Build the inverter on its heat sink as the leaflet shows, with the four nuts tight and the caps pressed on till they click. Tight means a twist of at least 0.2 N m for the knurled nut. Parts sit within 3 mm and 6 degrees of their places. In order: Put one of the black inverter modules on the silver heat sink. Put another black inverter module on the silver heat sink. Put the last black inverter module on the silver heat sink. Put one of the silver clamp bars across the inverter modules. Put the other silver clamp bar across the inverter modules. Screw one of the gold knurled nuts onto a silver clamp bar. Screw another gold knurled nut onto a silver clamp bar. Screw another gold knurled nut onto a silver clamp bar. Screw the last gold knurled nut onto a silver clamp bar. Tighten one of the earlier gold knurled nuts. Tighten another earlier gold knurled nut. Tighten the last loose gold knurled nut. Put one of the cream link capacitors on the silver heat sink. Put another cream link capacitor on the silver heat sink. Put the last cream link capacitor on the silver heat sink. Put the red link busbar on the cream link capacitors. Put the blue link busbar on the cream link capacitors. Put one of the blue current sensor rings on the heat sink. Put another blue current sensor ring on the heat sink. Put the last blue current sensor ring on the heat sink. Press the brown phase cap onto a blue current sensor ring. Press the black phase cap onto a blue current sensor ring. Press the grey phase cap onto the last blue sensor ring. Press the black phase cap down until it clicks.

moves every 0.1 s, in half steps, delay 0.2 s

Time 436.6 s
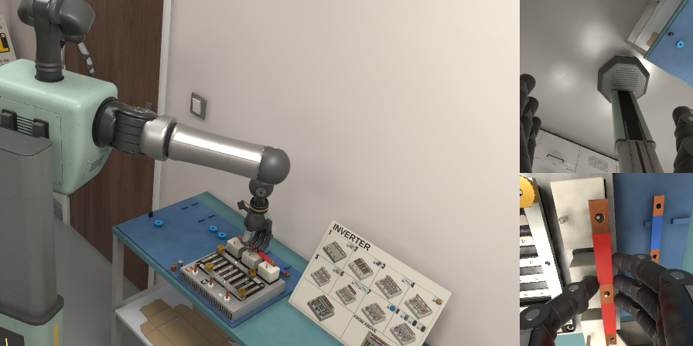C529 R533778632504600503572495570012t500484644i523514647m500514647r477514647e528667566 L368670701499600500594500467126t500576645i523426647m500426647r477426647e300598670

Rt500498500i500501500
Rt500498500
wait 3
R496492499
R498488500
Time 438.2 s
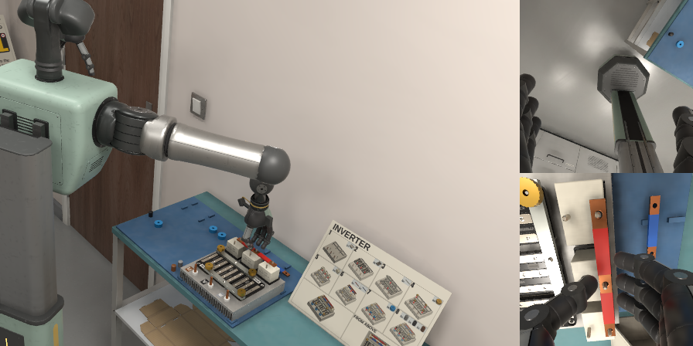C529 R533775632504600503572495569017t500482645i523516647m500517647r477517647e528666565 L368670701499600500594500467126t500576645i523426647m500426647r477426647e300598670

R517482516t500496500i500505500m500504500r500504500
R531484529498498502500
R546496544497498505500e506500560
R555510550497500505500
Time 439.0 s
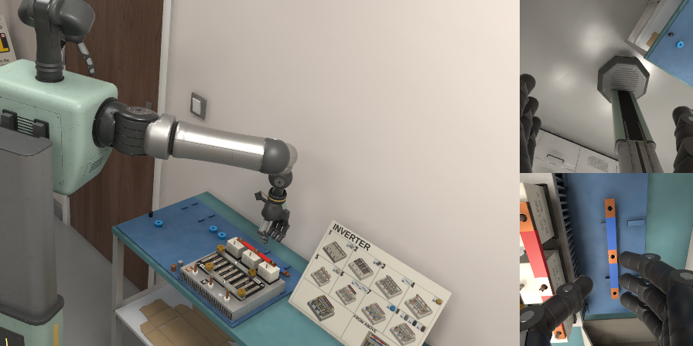C529 R548777645500600500571500570025t500478645i523521647m500520647r477520647e528669583 L368670701499600500594501467126t500576645i523426647m500426647r477426647e300598670

R498552498
R496546497
R498536500
R498522500
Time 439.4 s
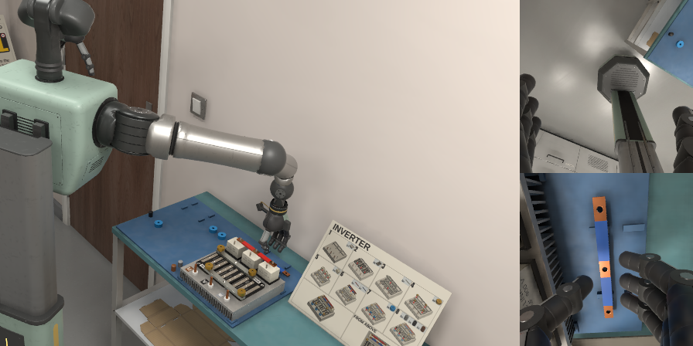C529 R549789646500600500571500570025t500478645i523521647m500520647r477520647e527674588 L368670701500600500594500467126t500576645i523426647m500426647r477426647e300598670

hold
R496500497
hold
hold
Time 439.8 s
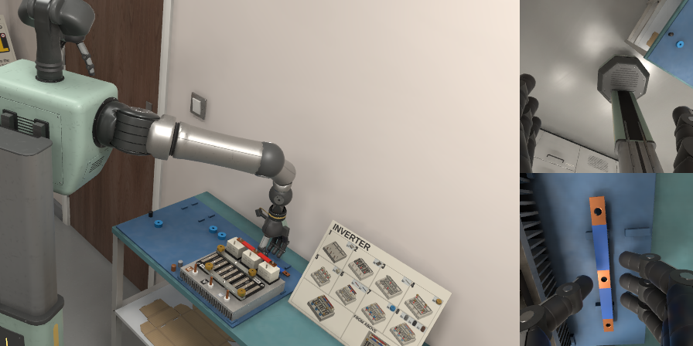C529 R549793646500600500571500570025t500478645i523521647m500520647r477520647e526676589 L368670701499600500594500467126t500576645i523426647m500426647r477426647e300598670

R496504499
R494514499
R492522498
R494524499
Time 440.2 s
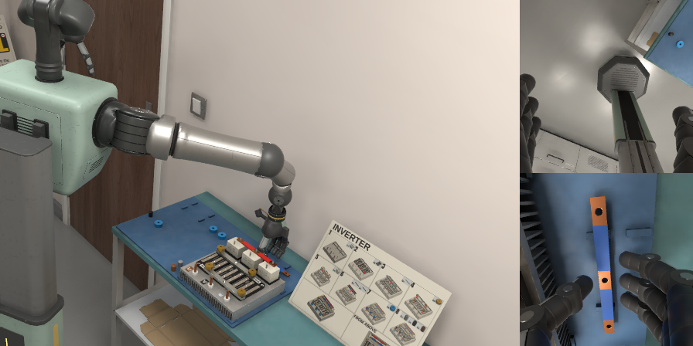C529 R548794646500600500571500570025t500478645i523521647m500520647r477520647e526677590 L368670701499600500594500467126t500576645i523426647m500426647r477426647e300598670

R496518499500502500500
R496512499
hold
hold
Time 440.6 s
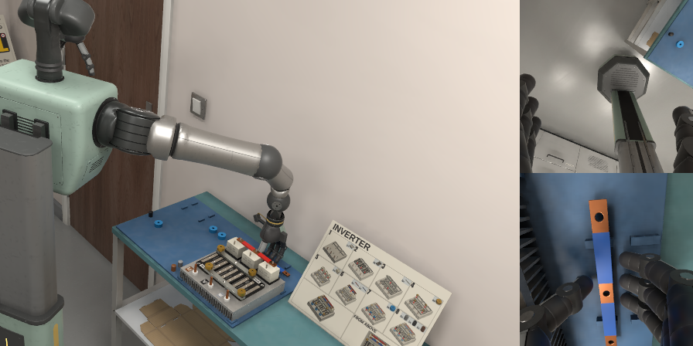C529 R548799646500600500572500569025t500478645i523521647m500520647r477520647e525679592 L368670701499600500594500467126t500576645i523426647m500426647r477426647e300598670

Rt500502500i500497500m500497500r500497500
Rt500506500i500494500m500494500r500494500
hold
Rt500506500i500494500m500494500r500494500
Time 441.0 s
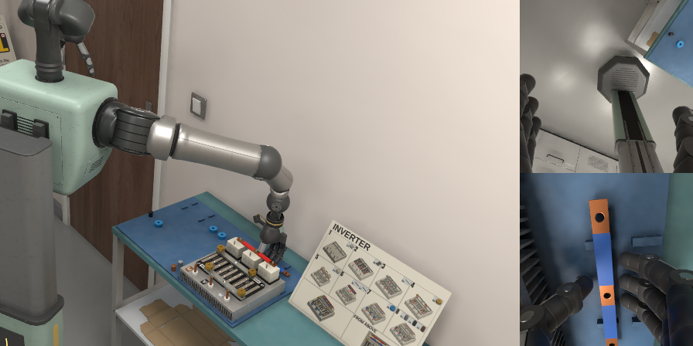C529 R548799646500600500572500569021t500479645i523519647m500518647r477518647e525680592 L368670701499600500594500467126t500576645i523426647m500426647r477426647e300598670

Rt500506500i500494500m500495500r500495500
Rt500504499i500497499m500497499r500497499
Rt500512495i500494497m500493497r500493497
Rt500519490i500490495m500489495r500489495
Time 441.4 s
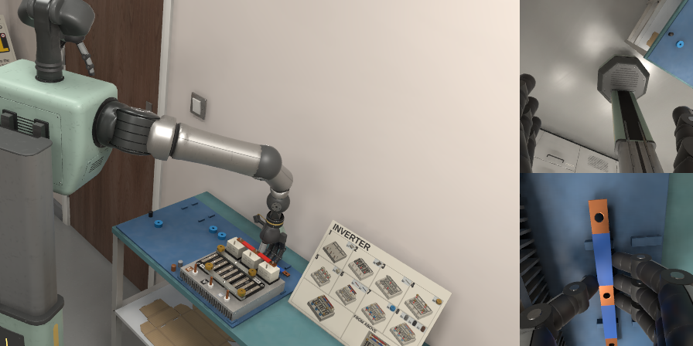C529 R548799646500600500572500569011t500484646i523513647m500513647r477513647e525680592 L368670701499600500594500467126t500576645i523426647m500426647r477426647e300598670

Ri500491496m500490496r500490496
Ri500491496m500490496r500490496
Rt500519491i500490496m500489496r500489496
R498492498i500489496r500488496
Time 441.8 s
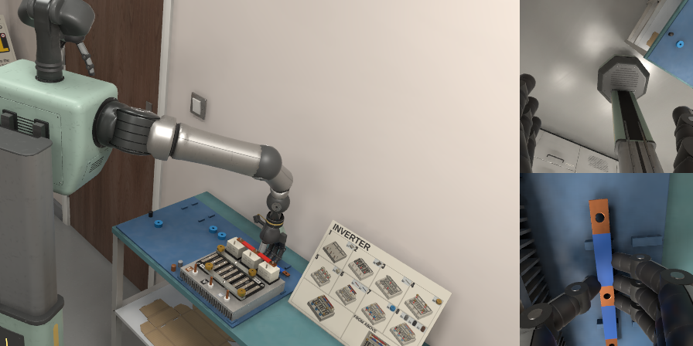C529 R548799646500600500572500569008t500486644i523513646m500512646r477512647e525680592 L368670701499600500594500467126t500576645i523426647m500426647r477426647e300598670

R498486498t500520490m500488495r500488495
R498474500
R498462500t500519491
R496460499
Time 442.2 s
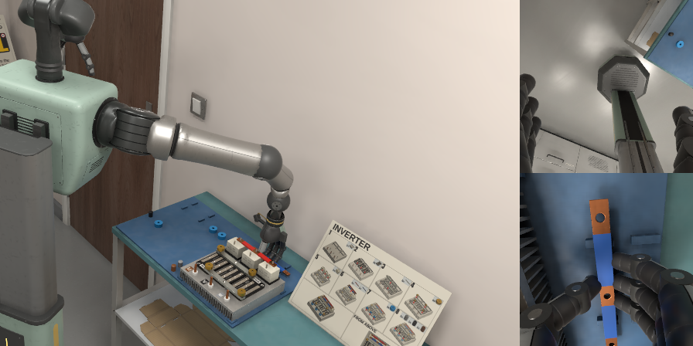C529 R548797646500600500572500569008t500486644i523513646m500512647r477512647e526678591 L368670701499600500594500467126t500576645i523426647m500426647r477426647e300598670

R496464499
R498478498
R498492500
hold
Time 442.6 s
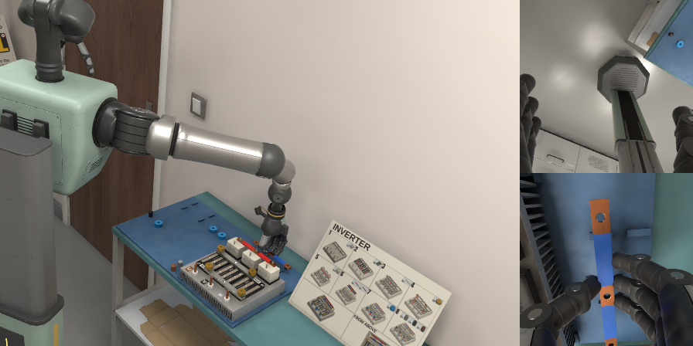C529 R548790646500600500572500569008t500486644i523513646m500512646r477512647e527675588 L368670701499600500594500467126t500576645i523426647m500426647r477426647e300598670

hold
R496486499
R496470497e504486501
R496452497e504476491
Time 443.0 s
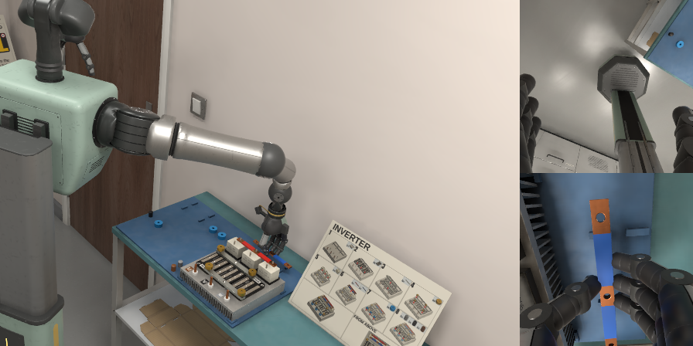C529 R548789646500600500572500569008t500486644i523513646m500512646r477512647e527675588 L368670701499600500594500467126t500576645i523426647m500426647r477426647e300598670

R491438492e506470481
R477436481500500498500e506474462
R466440469
R449452451501498496500
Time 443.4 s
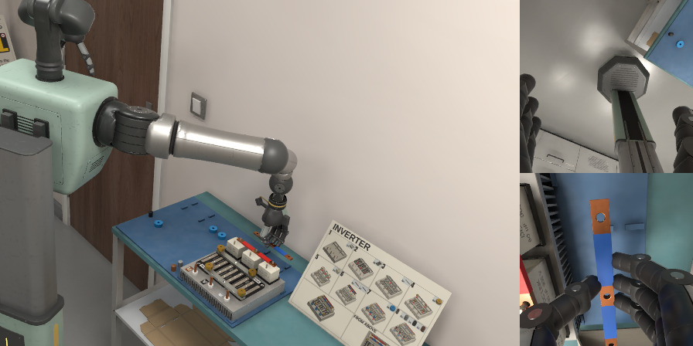C529 R546778644501600501572499570008t500486644i523513646m500512646r477512647e528669581 L368670701499600500594500467126t500576645i523426647m500426647r477426647e300598670

R436466442503498496500
R437482440503500496500
R443496448
R460508465500500498500
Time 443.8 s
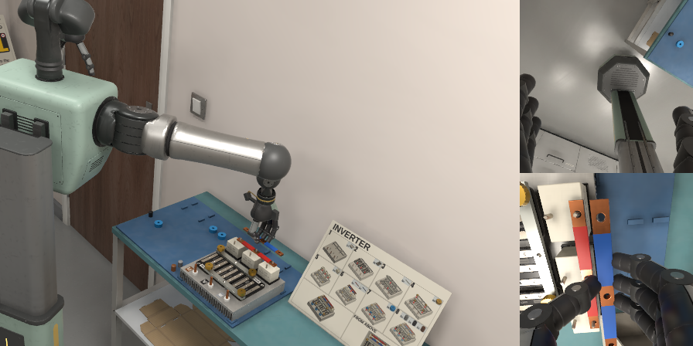C529 R534771632504600502571496570008t500486644i523513646m500512646r477512647e528665565 L368670701499600500594500467126t500576645i523426647m500426647r477426647e300598671

R477518481
R489518492
R495512495
R496504497
